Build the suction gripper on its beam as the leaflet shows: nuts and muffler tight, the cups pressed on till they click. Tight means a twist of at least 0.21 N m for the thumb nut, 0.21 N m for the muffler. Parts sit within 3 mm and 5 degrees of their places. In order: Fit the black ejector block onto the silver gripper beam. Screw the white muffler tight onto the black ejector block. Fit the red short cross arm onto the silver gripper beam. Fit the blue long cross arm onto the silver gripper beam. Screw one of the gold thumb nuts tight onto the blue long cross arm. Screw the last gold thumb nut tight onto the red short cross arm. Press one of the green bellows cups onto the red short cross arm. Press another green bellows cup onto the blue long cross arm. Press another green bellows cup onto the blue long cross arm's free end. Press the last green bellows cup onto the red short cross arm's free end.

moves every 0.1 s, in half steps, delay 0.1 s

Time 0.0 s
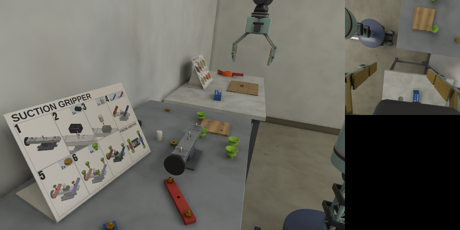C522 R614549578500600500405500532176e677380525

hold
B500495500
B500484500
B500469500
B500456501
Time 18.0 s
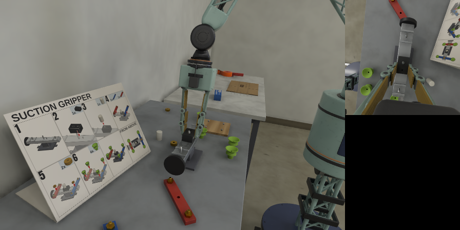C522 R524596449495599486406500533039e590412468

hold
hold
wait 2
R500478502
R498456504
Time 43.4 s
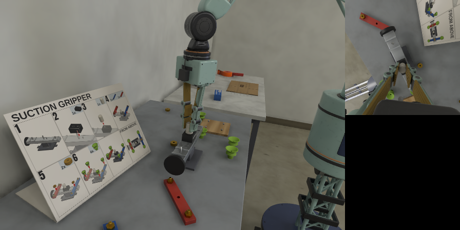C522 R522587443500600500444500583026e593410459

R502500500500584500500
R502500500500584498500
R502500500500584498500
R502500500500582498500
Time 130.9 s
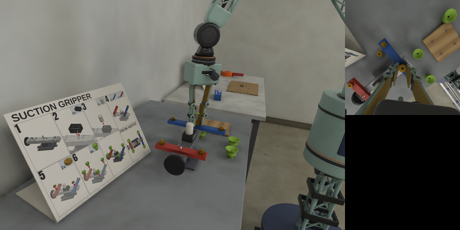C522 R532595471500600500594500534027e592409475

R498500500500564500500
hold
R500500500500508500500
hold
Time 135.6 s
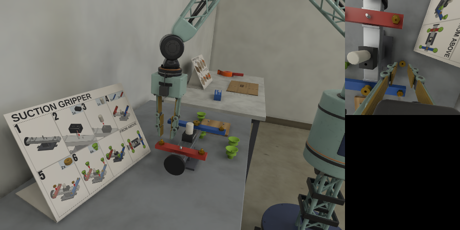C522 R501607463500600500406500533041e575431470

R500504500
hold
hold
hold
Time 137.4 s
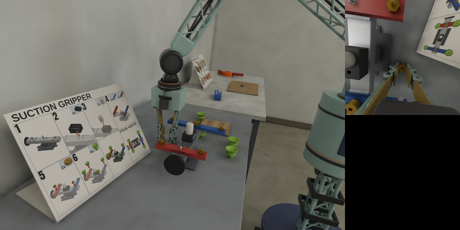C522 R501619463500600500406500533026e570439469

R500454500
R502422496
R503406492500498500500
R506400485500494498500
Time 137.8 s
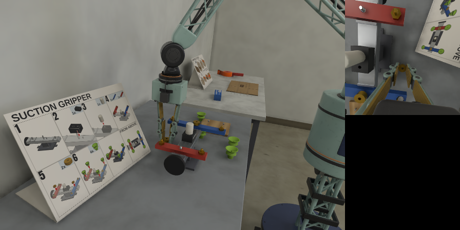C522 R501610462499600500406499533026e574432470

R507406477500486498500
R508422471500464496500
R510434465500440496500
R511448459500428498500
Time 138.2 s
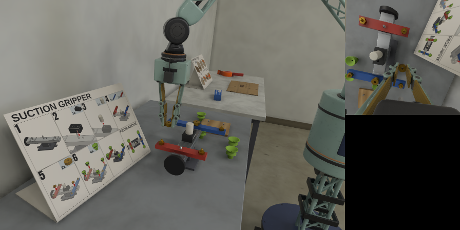C522 R503590458499600500402499520026e583419468

R514456453500424500500
R517466446500424500500
R517476442500426498500
R520484438500426498500
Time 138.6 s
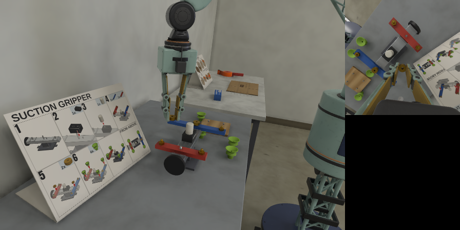C522 R506580448499600500406499465026e590413462

R520492436498424498500
R520496436498424498500
R518498436498426500500
R520504438498426500500
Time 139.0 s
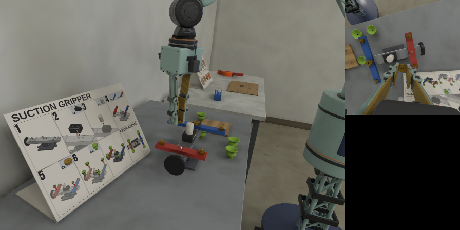C522 R510578435500600501440500420026e593412454

R519516442498426500500
R514536451498430500500
R510550465498438500500
R504546482498460500500
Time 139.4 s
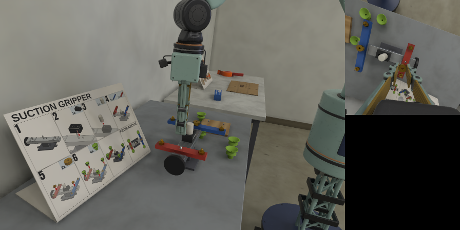C522 R513582422500600501491501400026e593413446

R501532494498482500500
R500518500
R500510500
hold
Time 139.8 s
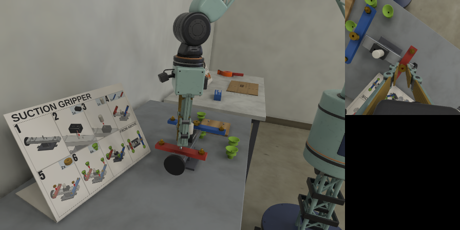C522 R514589420500600500510500400026e590418444

R500500500
hold
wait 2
R500502502
R498506502
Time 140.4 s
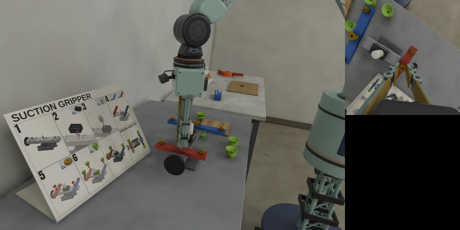C522 R514590420500600500510500400026e590418444

R498508502
R498508500
R500508500
R500510500
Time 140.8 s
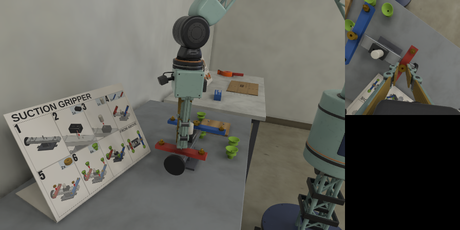C522 R514591420500600500510500400026e589419444

R500508500
R500506500
R500504500
hold
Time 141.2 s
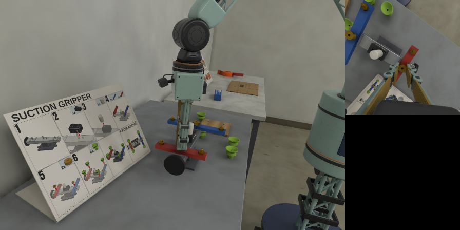C522 R514593420500600500510500400026e588420444

hold
R500502500500534500500
R500502500500568500500
R500502500500582500500
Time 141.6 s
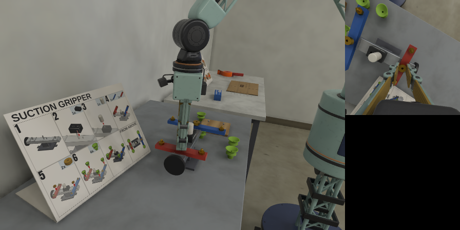C522 R514593420500600500493500400026e588420444

R500502500500584500500
R500502500500584500500
R500502502500584500500
R500502502500584500500
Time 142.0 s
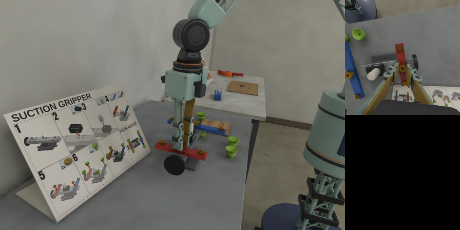C522 R514593420500600500435500424026e588420444

R500502502500582500500
R500502500500582500500
R500502500500584500500
R500502502500584500500
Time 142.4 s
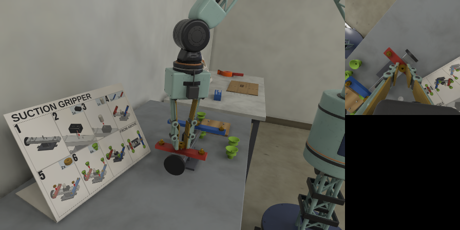C522 R514593420500600500403500476026e588420444

R500502502500582500500
R500502502500582500500
R500502502500584500500
R500502502500584500500
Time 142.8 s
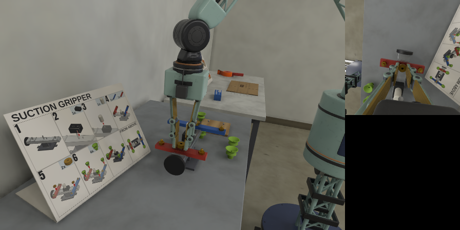C522 R514593420500600500407500537026e588420444

R502502500500582500500
R502502502500584500500
R502502502500584500500
R502502502500584500500
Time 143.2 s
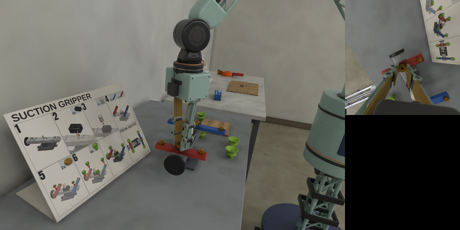C522 R514593420499600500447500585026e588420444

R502502500500582500500
R502502500500582500500
R502502500500584500500
R502502500498584500500
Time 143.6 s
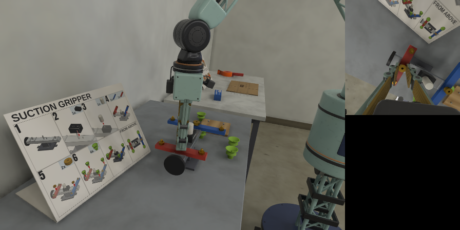C522 R514593420499600500507500600026e588420444

R502502500498582500500
R502502500500582500500
R502502500500584500500
R502502500498584500500
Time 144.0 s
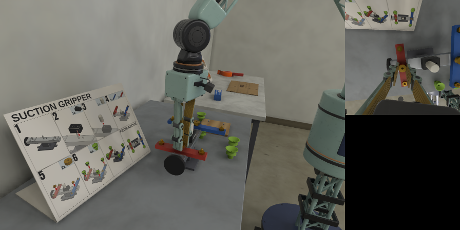C522 R514593420500600500564500577026e588420444

R500502500498584500500
R500502500500582500500
R500502500500582500500
R500502500498584500500
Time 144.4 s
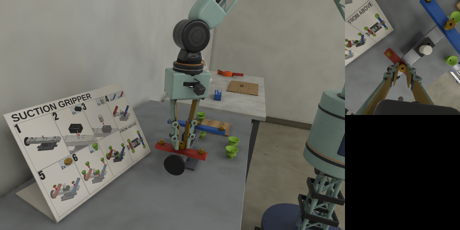C522 R514593420500600501597500525026e588420444

R500502500498584500500
R500502500500582500500
R500502500500582500500
R500502500500584500500
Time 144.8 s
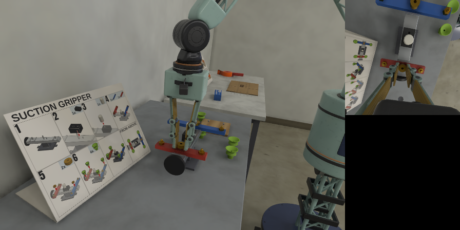C522 R514593420500600500593500463026e588420444

R500502500500584500500
R500502500500582500500
R500502500500560500500
R500502500500528500500
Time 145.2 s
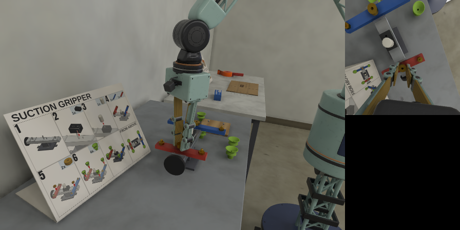C522 R514593420500600500555500417026e588420444

hold
hold
R500500500500500500500
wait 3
R500500500500466500511
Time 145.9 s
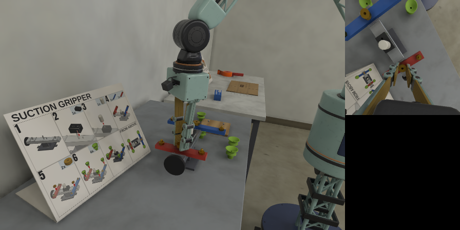C522 R514593420500600500550500413026e588420444

R500502500500432500500
R500502500500418500500
R500500500500418500500
R500498500500416500500
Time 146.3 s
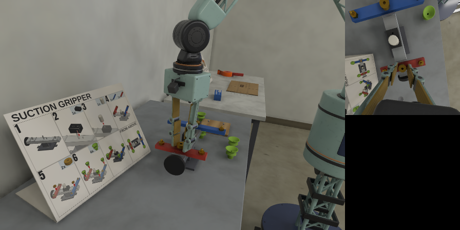C522 R514594420500600500579500439038e588420444

R500500500500416500500
R500500500500418500500
R500500500500418500500
R500500500500416500500
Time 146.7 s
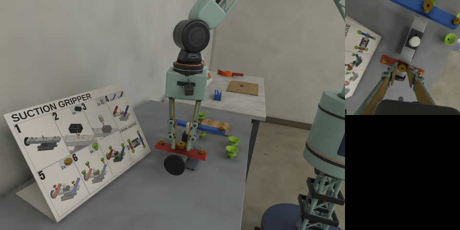C522 R514594420500600500600500497038e588420444

R500500500500416500500
R500500500500418500500
R500500500500418500500
R500500500500418500500
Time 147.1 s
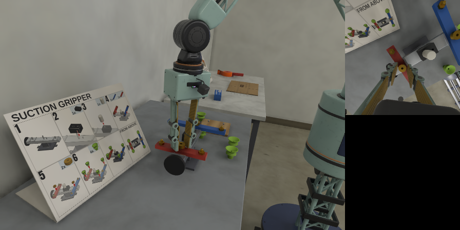C522 R514594420500600500582500557038e588420444

R500500500500416500500
R500500500500416500500
R500500500500418500500
R500500500500418500500
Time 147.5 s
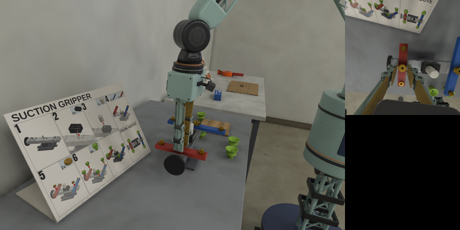C522 R514594420500600500533500594038e588420444

R500500500500416500500
R500500500500416500500
R500500500500418500500
R500500500500418500500
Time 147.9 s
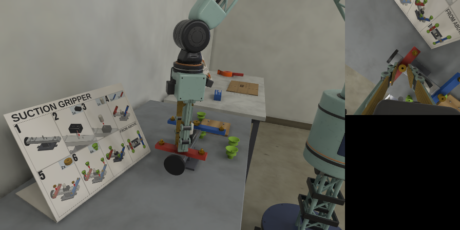C522 R514594420500600500472500596038e588420444

R500500500500418500500
R500500500500418500500
R500500502500416500500
R500500502500416500500
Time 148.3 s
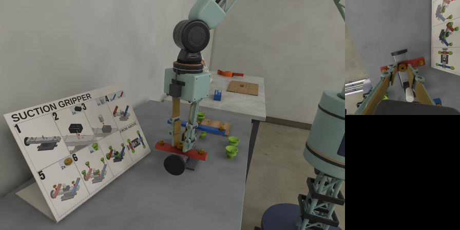C522 R514594420500600500421500562038e588420444

R500502500500418500500
R500500500500418500500
R500500500500418500500
R500500500500416500500
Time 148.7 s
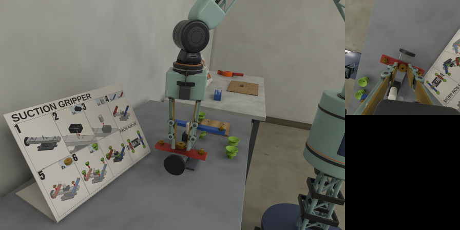C522 R514594420500600500400500504038e588420444

R500500500500416500500
R500500500500418500500
R500500500500418502500
R498500500500416502500
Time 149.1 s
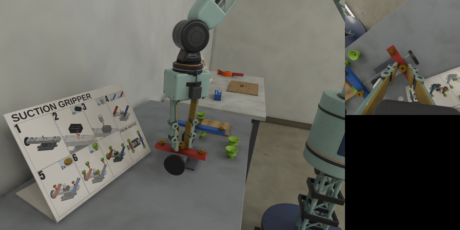C522 R514594420500600500417500444038e588420444

R500500500500416500500
R500500500500418500500
R500500500500418500500
R500500500500416500500
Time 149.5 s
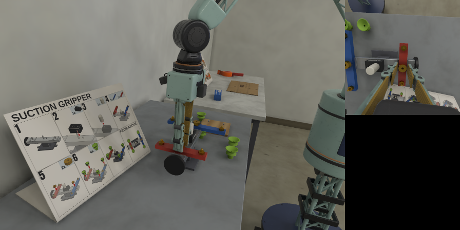C522 R514594420500600500466500406038e588420444

R500500500500454500480
R500500500500522500500
R500500500500570500500
R500500500500584500500
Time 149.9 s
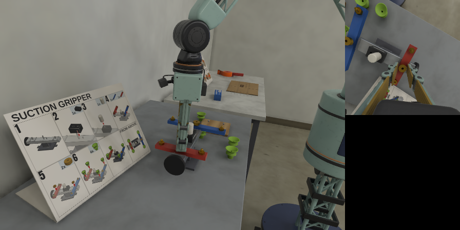C522 R514594420500600500493500400029e588420444

R500500500500584500500
R500500500500584500500
R500500500500584500500
R500500500500584500500
